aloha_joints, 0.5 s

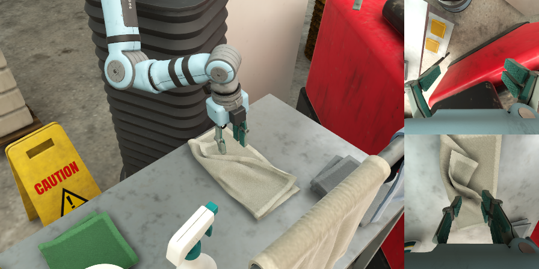R joints 11 26 103 32 -107 40, 370 -313 88, 9 8 -99, 53 84 11, 42. L joints 69 0 46 0 -115 0, 552 212 263, 0 0 -100, 0 100 0, 120. Torso joints 431. Camera 569 -896 714, -31 65 -70, 91 42 -1
[1.202, 0.001, 0.796, 0.002, -2.001, 0.001, 1.00, 0.200, 0.460, 1.790, 0.562, -1.868, 0.692, 0.35, 0.431]

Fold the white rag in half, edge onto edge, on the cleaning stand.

[1.205, 0.002, 0.788, 0.002, -1.994, 0.000, 1.00, 0.007, 0.598, 1.994, 0.714, -1.849, 0.847, 0.38, 0.431]
